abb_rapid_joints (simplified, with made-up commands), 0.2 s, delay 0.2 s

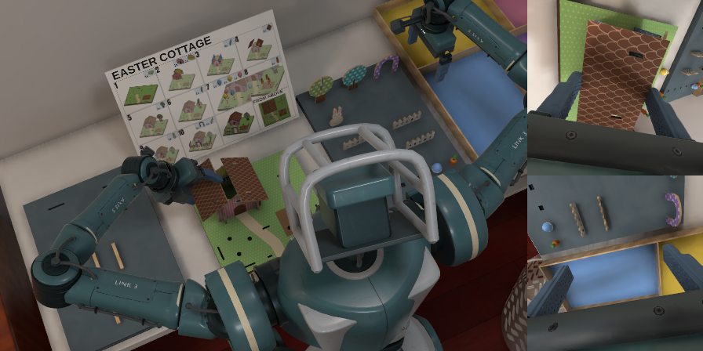R joints 108 70 -96 91 -83 102 -68, 450 -420 246, 0 0 -100, 100 0 0, 110. L joints 106 58 -120 111 -58 49 34, 416 157 129, -2 -56 -83, -2 -82 56, 78. Torso joints 379. Base. Camera -360 291 1614, 45 -16 -88, -41 -91 -4
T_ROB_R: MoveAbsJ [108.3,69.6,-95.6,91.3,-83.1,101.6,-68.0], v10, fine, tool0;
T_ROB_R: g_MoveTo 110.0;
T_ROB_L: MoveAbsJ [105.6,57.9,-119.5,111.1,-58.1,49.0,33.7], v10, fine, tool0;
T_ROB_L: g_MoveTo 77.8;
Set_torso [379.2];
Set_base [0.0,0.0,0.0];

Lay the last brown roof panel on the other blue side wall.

T_ROB_L: MoveAbsJ [103.9,55.3,-120.3,111.4,-60.4,44.5,37.6], v60, fine, tool0;
T_ROB_L: g_MoveTo 68.0;
Set_base [0.1,0.0,0.0];
